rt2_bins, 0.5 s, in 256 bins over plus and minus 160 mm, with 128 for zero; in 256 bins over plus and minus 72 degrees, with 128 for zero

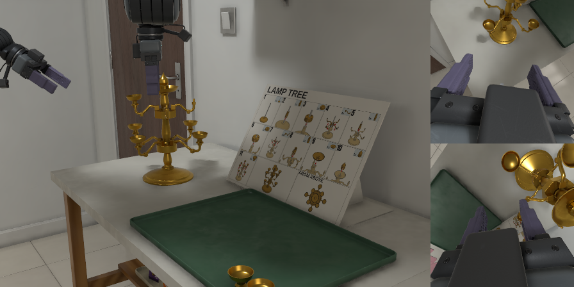R 272 -92 281, 0 0 -100, 90 43 0, 56. L 310 238 276, 24 -77 -59, -95 -30 0, 94. Base. Camera -828 -702 450, 90 36 -25, 37 -93 -2

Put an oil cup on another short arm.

0 102 64 110 128 128 115 104 128 128 128 128 128 128 0 128 128 128
